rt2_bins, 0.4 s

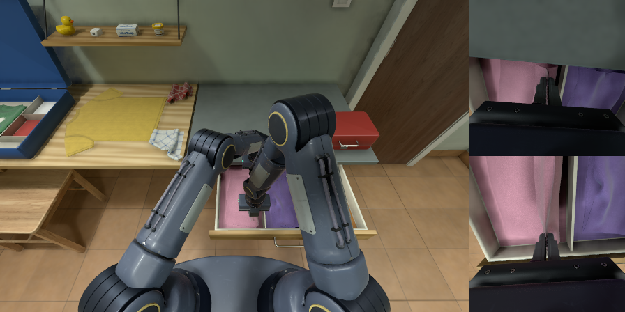R 364 -71 762, 0 0 -100, 0 -100 0, 3. L 558 -89 750, 0 0 -100, 1 -100 0, 2. Base. Head 0 52. Camera 49 -1 1536, 61 0 -79, 0 -100 0

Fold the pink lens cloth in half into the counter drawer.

0 129 144 121 128 128 128 255 127 139 122 128 128 128 255 128 128 128 128 128
